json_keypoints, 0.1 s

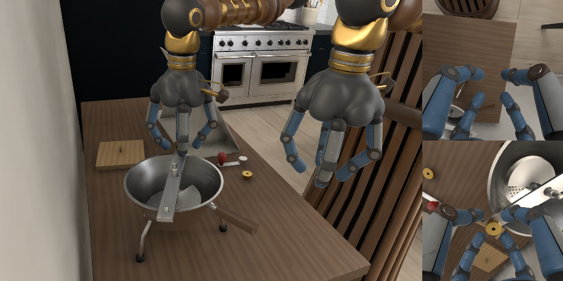R 597 -57 160, 0 0 -100, 95 -32 0, 49, tips 0 -35 179, 34 0 178, 0 34 179, -34 0 179. L 437 222 217, 0 0 -100, -71 71 0, 49, tips 0 35 179, 34 0 179, 0 -34 179, -34 0 179. Camera 841 540 508, -42 -78 -47, -89 45 6
{"right": {"points": [597.1, -57.3, 280.3, 564.0, -46.0, 160.4, 629.5, -68.2, 160.2], "thumb": [0.0, -34.8, 178.6], "index": [33.8, 0.2, 178.1], "middle": [0.4, 34.0, 178.7], "ring": [-33.7, -0.1, 178.9]}, "left": {"points": [437.7, 221.7, 337.5, 412.8, 246.1, 217.5, 461.9, 197.0, 217.4], "thumb": [0.0, 34.7, 178.6], "index": [34.3, 0.2, 178.6], "middle": [0.2, -34.3, 178.7], "ring": [-34.5, 0.0, 178.6]}}

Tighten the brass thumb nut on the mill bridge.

{"right": {"points": [597.1, -57.4, 288.0, 563.5, -46.1, 168.1, 629.9, -68.5, 167.9], "thumb": [0.0, -35.7, 178.7], "index": [35.4, -0.2, 179.0], "middle": [0.2, 34.2, 178.7], "ring": [-34.2, -0.1, 179.0]}, "left": {"points": [437.9, 221.6, 337.4, 413.0, 246.1, 217.4, 462.1, 197.0, 217.3], "thumb": [0.0, 34.8, 178.6], "index": [34.3, 0.2, 178.7], "middle": [0.2, -34.4, 178.7], "ring": [-34.6, -0.1, 178.6]}}
